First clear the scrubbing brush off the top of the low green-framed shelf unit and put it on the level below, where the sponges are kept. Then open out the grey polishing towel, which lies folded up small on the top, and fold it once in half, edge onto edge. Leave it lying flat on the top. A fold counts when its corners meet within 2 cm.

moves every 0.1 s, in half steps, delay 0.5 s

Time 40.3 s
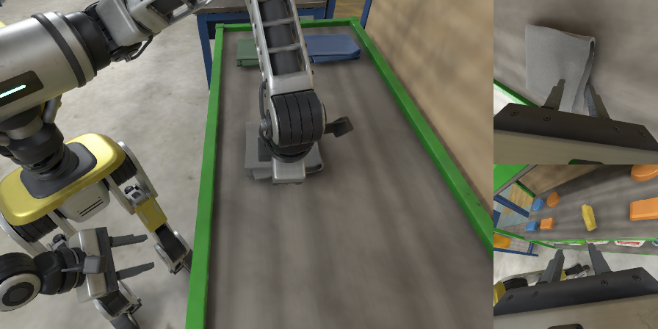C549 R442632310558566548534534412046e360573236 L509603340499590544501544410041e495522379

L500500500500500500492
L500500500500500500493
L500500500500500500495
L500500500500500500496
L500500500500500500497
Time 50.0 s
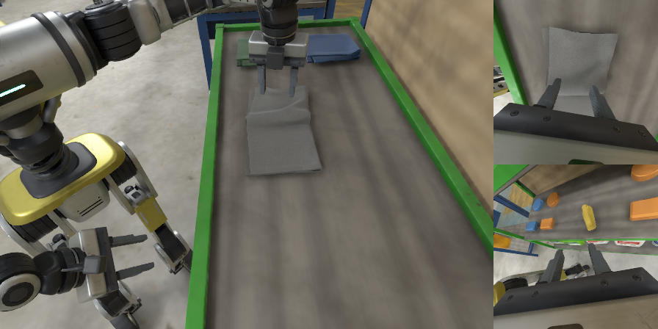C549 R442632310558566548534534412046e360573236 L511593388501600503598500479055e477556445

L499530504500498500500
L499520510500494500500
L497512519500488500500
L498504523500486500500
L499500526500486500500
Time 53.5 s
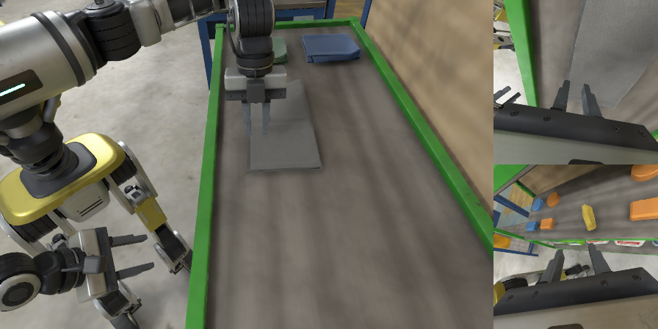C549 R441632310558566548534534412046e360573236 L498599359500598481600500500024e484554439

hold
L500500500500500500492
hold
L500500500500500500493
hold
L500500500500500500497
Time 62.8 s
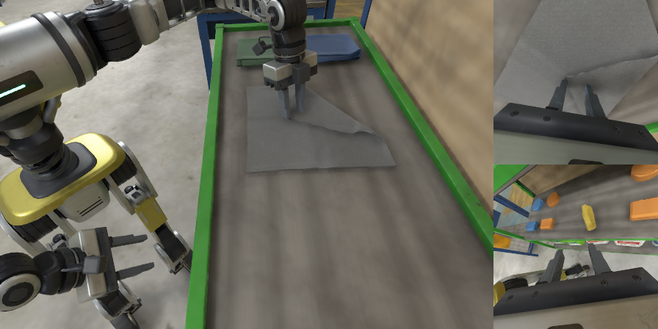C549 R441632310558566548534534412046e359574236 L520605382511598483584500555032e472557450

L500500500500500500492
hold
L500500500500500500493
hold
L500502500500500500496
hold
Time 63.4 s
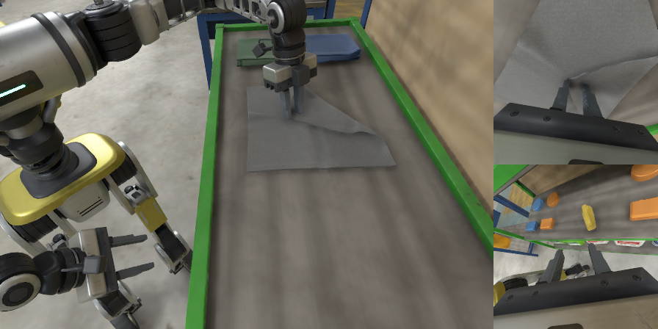C549 R441632310558566548534534412046e359574236 L520606382511598483584500555024e472557450

L500502500500500500497
hold
hold
hold
hold
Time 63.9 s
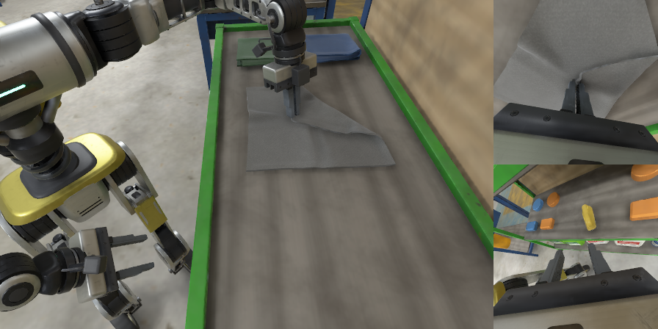C549 R441632310558566548534534412046e359574236 L520606382511598483584500555004e472557450

L509478505
L519456512500498500500
L531438520
L543432527
L556434537
L566446543
L575460548
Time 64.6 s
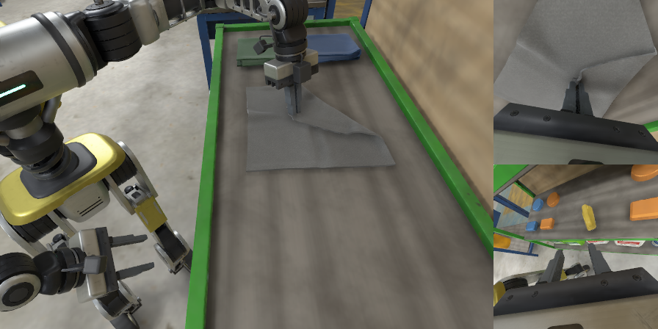C549 R442632310558566548534534412046e359574236 L522603383511598483584500555004e472557450

L578476551
L579498552
L579518552
L575540548
L566556543
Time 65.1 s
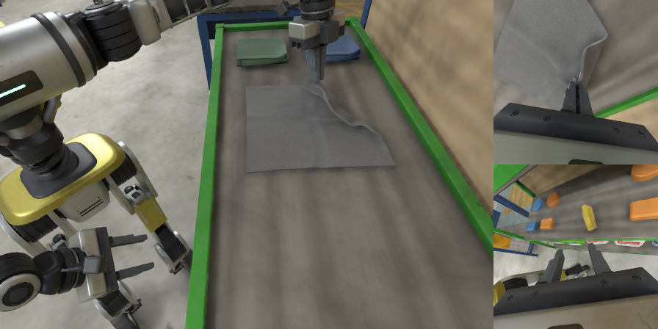C549 R441632310558566548534534412046e359574236 L535587392511598482583501555004e476556446

L550564534
L534562525
L522554514
L513542509501500499500
L506524505
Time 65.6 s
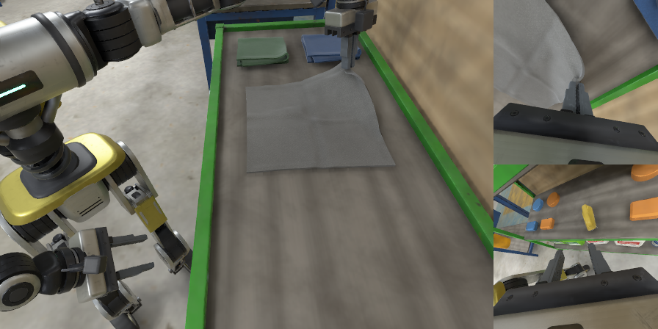C549 R442632310558566548534534412046e359574236 L556590405511598482583501555004e483554439

hold
hold
hold
L500498500500500500540
L500492500500500500540
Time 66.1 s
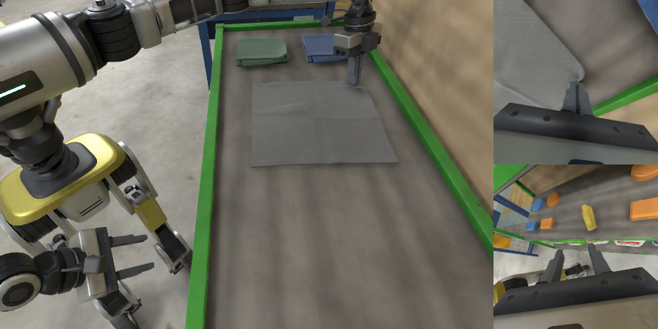C549 R442632310558566548534534412046e359574236 L563604410512598483583500555004e486555436

L499476501500500500535
L497462500
L492460490504504501500
L489464474507510504500
L482470449510518507500
L475472429515524508500
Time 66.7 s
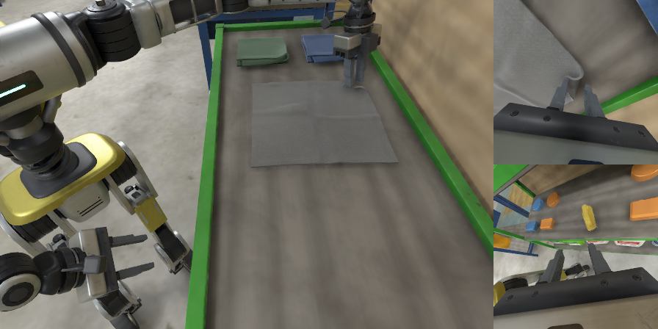C549 R442632310558566548534534412046e359574236 L563604410512598483583500555043e486555436

L471474418517528508500
L472474421517528508500
L477480436515522508500
L485484454510516507500
L492492476
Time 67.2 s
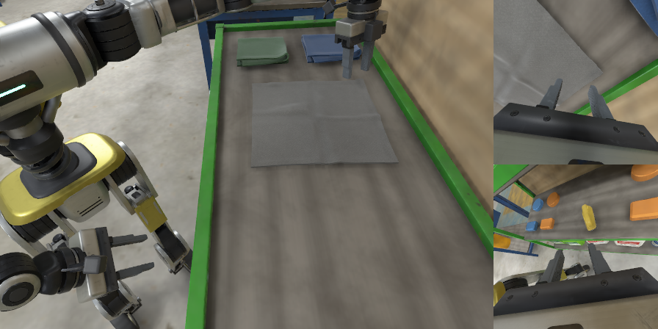C549 R442632310558566548534534412046e359574236 L560594404508599487587499549050e488554434

L497498492
L500502500500500500500
hold
L503502503500500500474
L515512508493502499500
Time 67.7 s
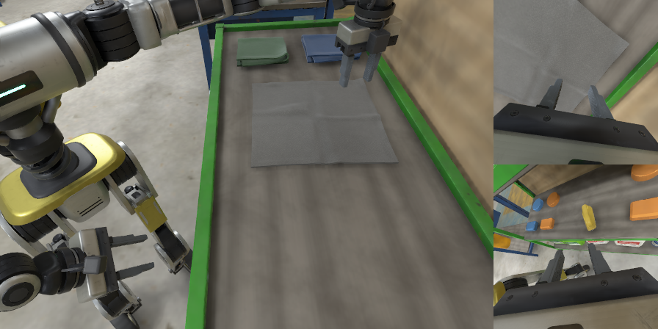C549 R442632310558566548534534412046e359574236 L554588387500600500596500529050e495552424

L529524515487506496500
L541536523483508495500
L548540527480508495500
L545540524481508494500
L538538521484508494500
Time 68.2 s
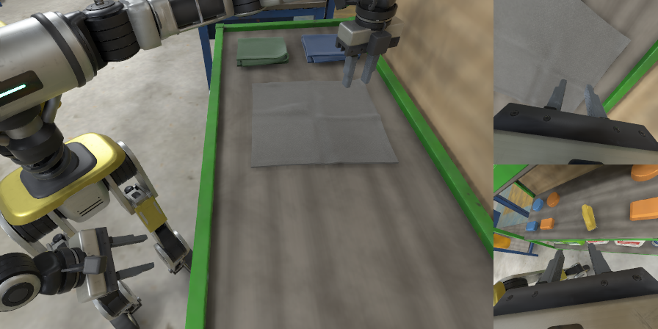C549 R441632310558566548534534412046e359574236 L554588386500600500596500528024e495552423

L523536513490504496500
L513534506496502499500
L506534503
L501532501
L500520500
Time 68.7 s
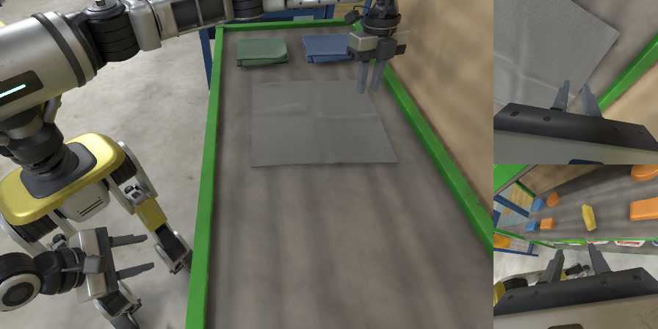C549 R442632310558566548534534412046e359574236 L565598392503599483598500521024e495554423

hold
hold
hold
L500502500500500500492
hold
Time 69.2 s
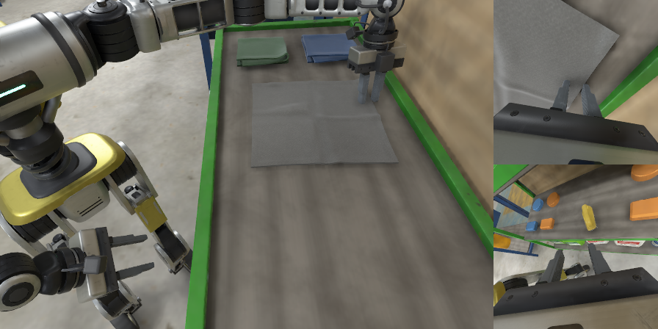C549 R442632310558566548534534412046e359574236 L568607393504598480598500519024e496557422

L500502500500500500493
hold
L500502500500500500496
hold
L500504500500500500497
hold
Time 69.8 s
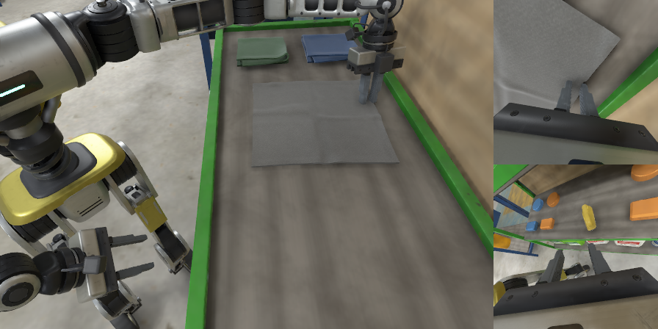C549 R441632310558566548534534412046e359574236 L567607393504598480598500519010e495557422

hold
hold
L492480503
L480456504
L463434502500498500500
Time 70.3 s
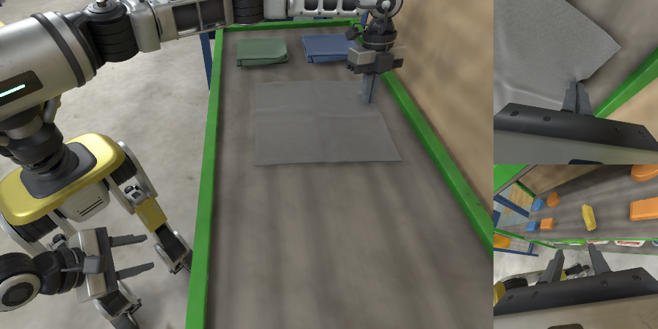C549 R441632310558566548534534412046e359574236 L567607393504598480598500519004e495557422

L449424500
L432428501
L418440502500500503500
L407452502
L402462501
L398478500
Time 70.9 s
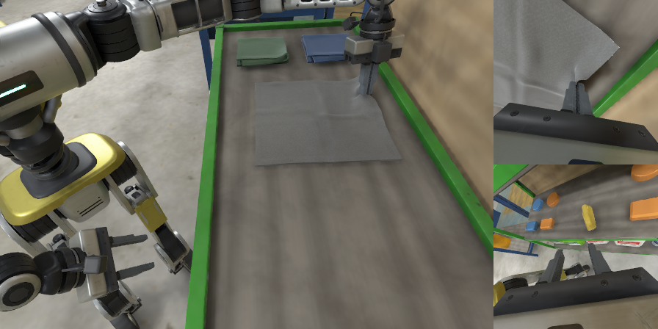C549 R442632310557566548534534412046e359574236 L563599393505598480598499520004e493555427

Re500500500 L398494500e445512550
L400514501
L402534501
L411552501
L422562500
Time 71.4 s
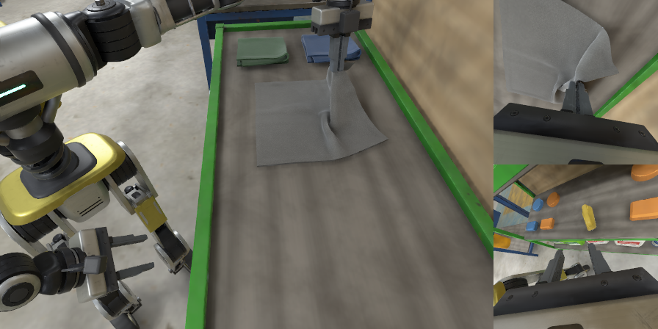C549 R442632310558566548534534412046e359574236 L542584394505598480598499520004e482554441

L439564499
L455558500
L469548502e471506511
L477540501e476508508
L487524499
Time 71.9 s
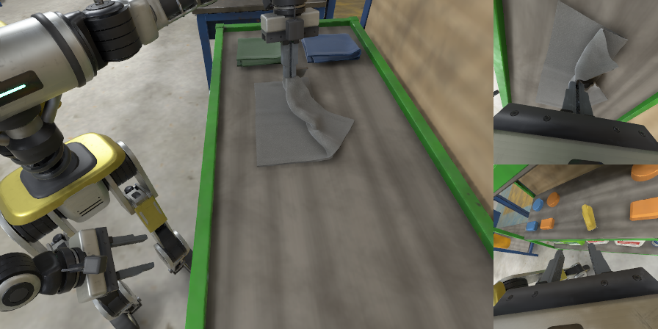C549 R441632310558566548534534412046e360573236 L516589394505598480598499520004e465557454

hold
hold
hold
hold
L500498500500500500540
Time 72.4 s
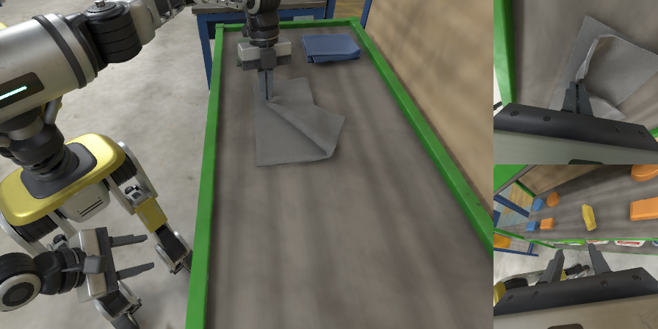C549 R441632310557566548534534412046e359574236 L504603394504598480598500520004e455558459

L500492500500500500540
L500478503500500500535
L502464504
L510462498
L522468487503500500500
L544476472507500501500
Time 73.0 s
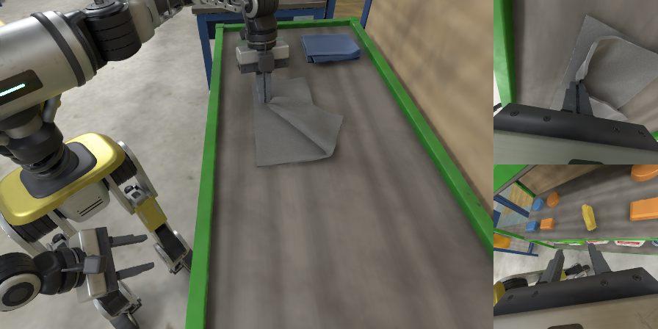C549 R441632310558566548534534412046e359573236 L504604394504598480598500520015e454558459

L563484460510500504500
L575486449511500502500
L582484445511500502500
L585482444513500501500
L583484443513500501500
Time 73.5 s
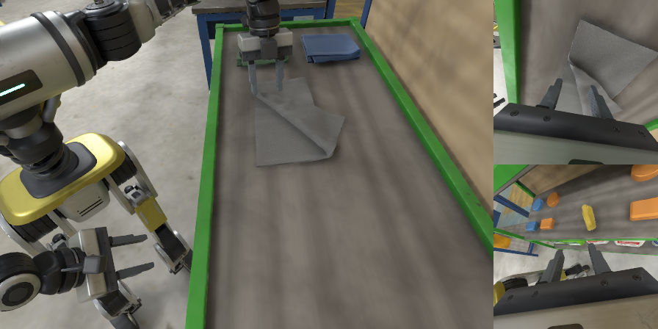C549 R441632310558566548534534412046e359573236 L506596393504598480598500520050e458557457

L581486446513500501500
L574486451510500501500
L559488461508500500500
L542490474507500498500
L522494487e511490475
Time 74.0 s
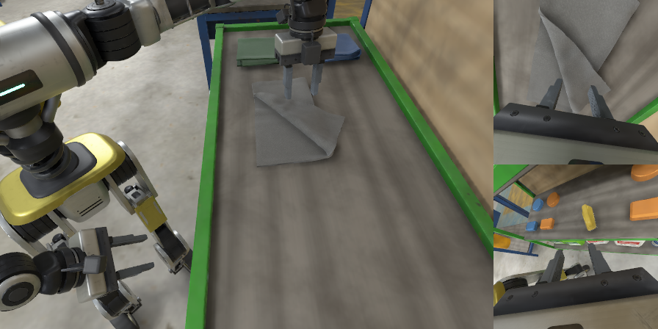C549 R441632310558566548534534412046e359573236 L526591380501600491598501520050e482554441

L508498497
hold
hold
L502508507500492500476
L504516514500484500500
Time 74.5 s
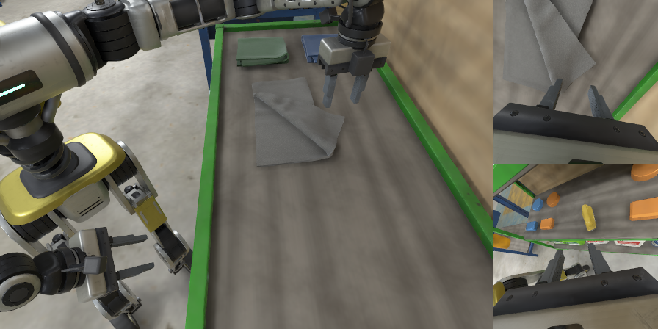C549 R442632310558566548534534412046e359573236 L543588368500600500598500520050e496553420

L507524522500478500500
L507528525500472500500
L507532528500468500500
L509532526500468500500
L509530526500472500500
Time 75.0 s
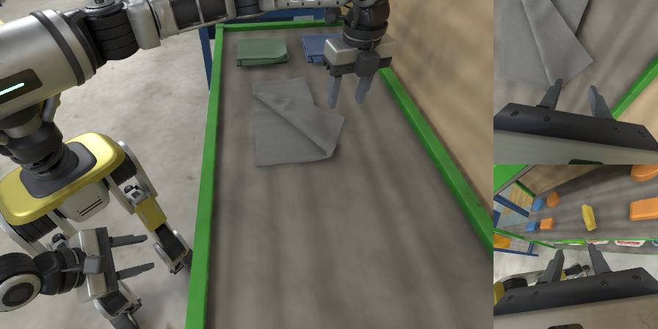C549 R441632310558566548534534412046e359573237 L544588368500600500598500522048e497552420

L507528522500476500500
L505530515500482500500
L502536510500490500500
L500538503
L500534500
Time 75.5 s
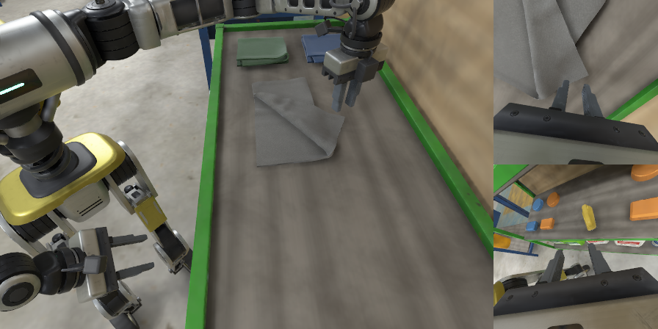C549 R441632310558566548534534412046e359573237 L546596375500600500589500546026e495554424

L500520500
hold
L500502500
L500502500500498500500
hold
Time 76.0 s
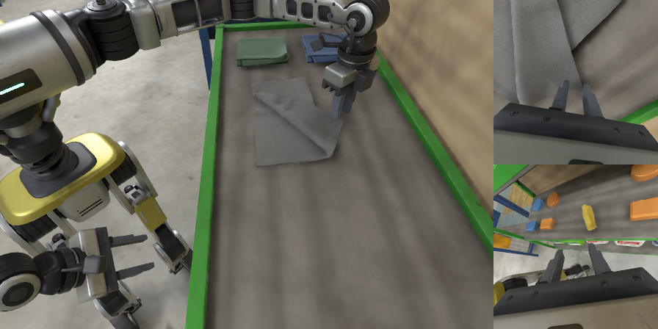C549 R442632310558566548534534412046e359573237 L547605379500600500582500558026e493556426

L500502500500500500500
L500502500500502500492
hold
L500502500500500500492
hold
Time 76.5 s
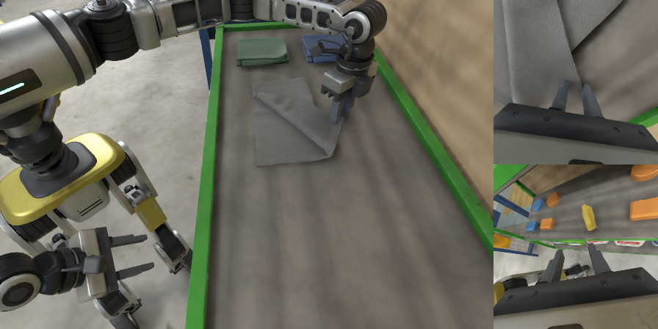C549 R441632310558566548534534412046e359573237 L547607379500600500581500558026e493556426

L501502501500500500496
hold
L500502500500500500497
L500502500
hold
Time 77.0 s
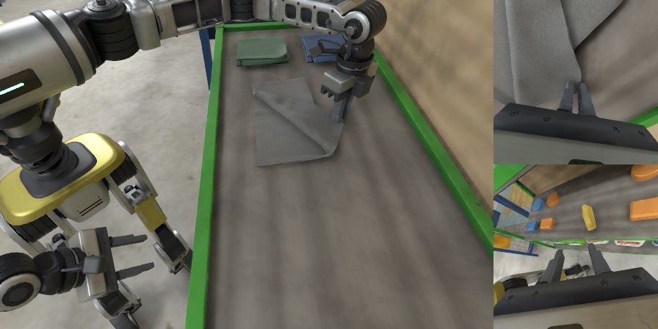C549 R441632310558566548534534412046e359573237 L547607378500600500582500558010e493556427

hold
L494478495501500499500
L484452488504498496500
L471432479507498493500
L457426470509500490500
L445430459513500482500
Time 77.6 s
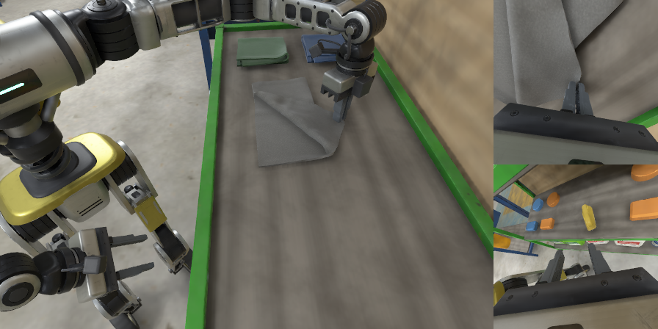C549 R441632310558566548534534412046e359573237 L547607379500600500582500558004e493556427

L437442454517500478500
L432458450518500474500
L428476449520500472500e516486464
L426494447520500472500e521486452
L428510449521500473500e524478441
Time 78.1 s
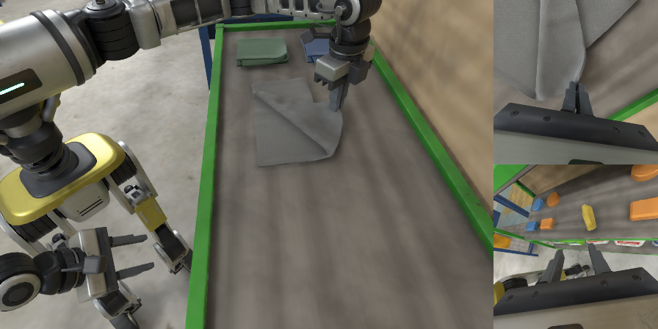C549 R441632310558566548534534412046e359573237 L541595374505600504581493558004e493554427

L432530450521500473500e525474431
L435546453519500476500e523474421
L446560462515500481500e517478424
L459564471511500485500e512482433
L472558480507500490500e507486444
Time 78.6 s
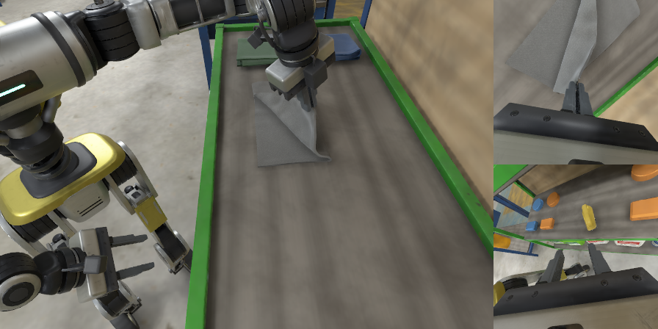C549 R441632310558566548534534412046e360574236 L523585361530593520576464555004e497551419

L482544487504500493500e503490457
L490524493e500492476
Le500498494
L500500500
hold
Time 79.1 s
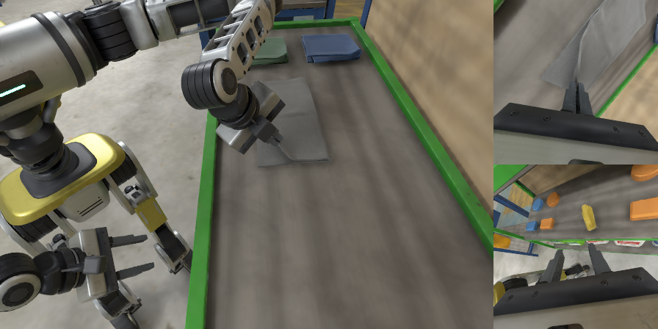C549 R442632310558566548534534412046e360574236 L507597350548581534566441547004e502545400

L500498500500500500526
L500492500
L499482499e497482497
L496474496e494466495
L491466492e491458489
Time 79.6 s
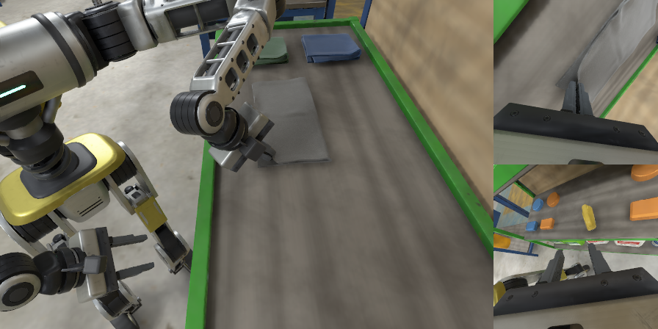C549 R441632310558566548534534412046e359574236 L505603348550579536564438546004e502544394

L488464489499500504500e490458493
L491466489496500507500e489460501
L497470489491502513500e488468516
L501472487488502519500e492482530
L504472487484502524500e494496537
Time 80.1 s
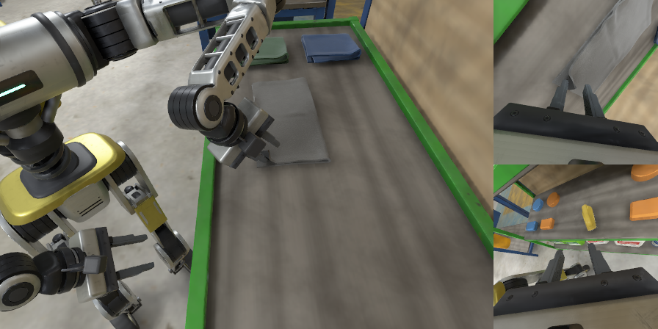C549 R442632310558566548534534412046e359573236 L504600348550579536564438546030e502540394

L505470486482504526500
L505466483482504529500
L505466483482504529500
L505468483482504529500
L503468484482504526500
